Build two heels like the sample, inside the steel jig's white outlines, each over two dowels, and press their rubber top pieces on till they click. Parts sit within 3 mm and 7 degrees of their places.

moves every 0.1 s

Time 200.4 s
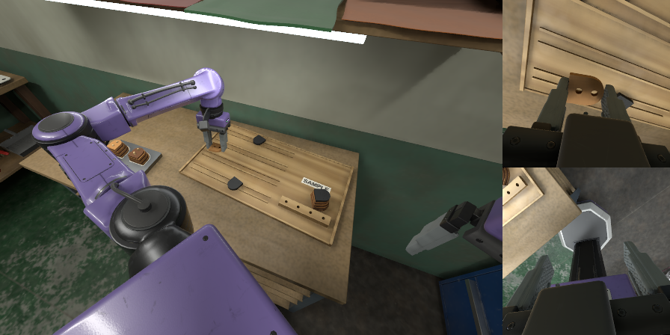C551 R562572263500600500565500424094e572509180 L465629376499599488598498478045e405573325 E550551

L409502505505444500500e466490439
L409501505505443501500e474491444
L411500505505444502500e481492451
L414499504504447502500
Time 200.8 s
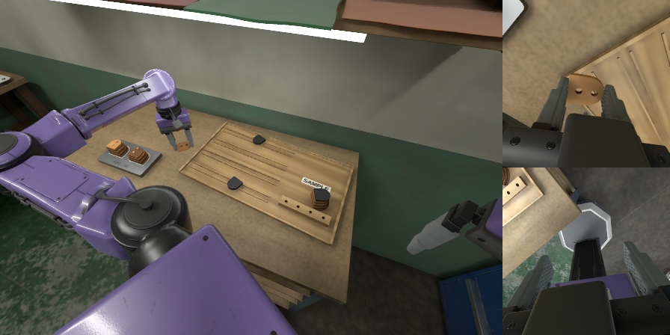C551 R562571263500600500565500424094e572509180 L436629377505600495592497540045e395570306 E550551

L419500503504452503500
L426500502503459503500
L434500502502465503500
L442501502502471503500e498497488
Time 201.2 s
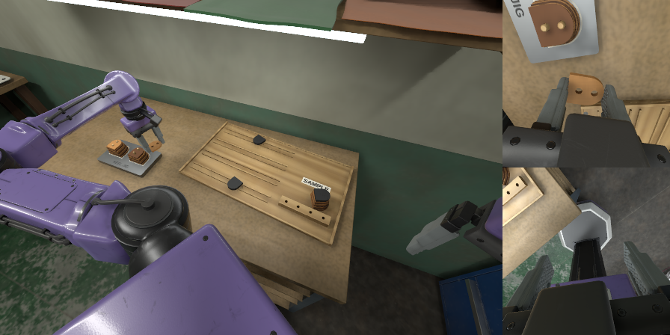C551 R562572263500600500565500424094e572509180 L411629379504600500562497579045e392567296 E550551

L450503502502477502500e498501491
L459506502501483502500e499503496
L468509501501487501500e499504498
L479511501
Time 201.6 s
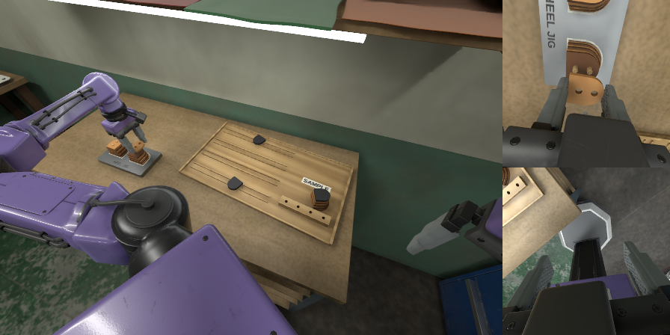C551 R562571263500600500565500424094e572509180 L397631379502600502542497591045e392567294 E550551

L489510501
L496507500500499501500
hold
hold
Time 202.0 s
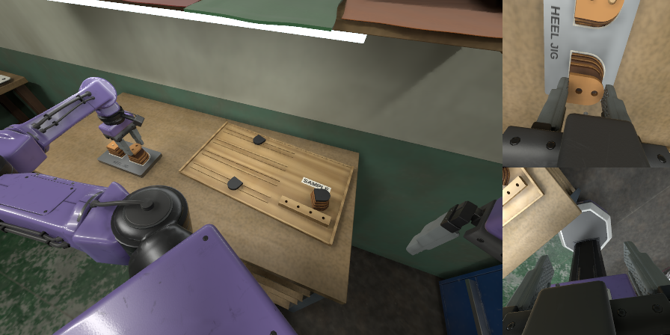C551 R562572263500600500565500424094e572509180 L394634379501600503539497592045e392568294 E550551

hold
hold
L500501500
L499502500499500500500
L499503499
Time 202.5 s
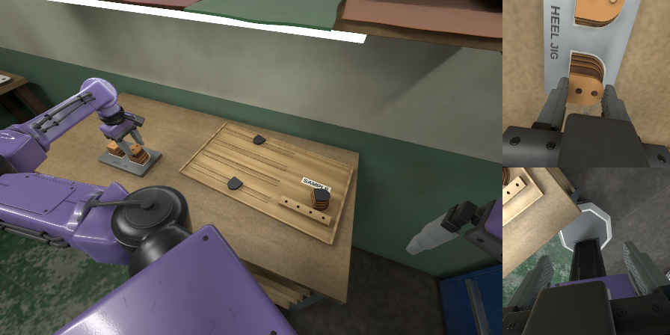C551 R562572263500600500565500424094e572509180 L394634379501600502539498592045e392568294 E550551

hold
L500503499
L500503500
L500504500
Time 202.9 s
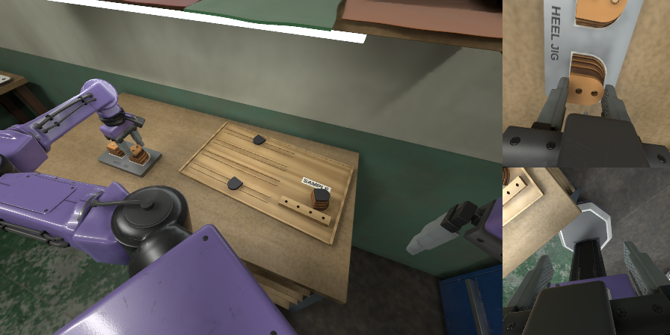C551 R562572263500600500565500424094e572509180 L394635379501600502539498592045e392569295 E550551

L500504500
L500503499
hold
hold
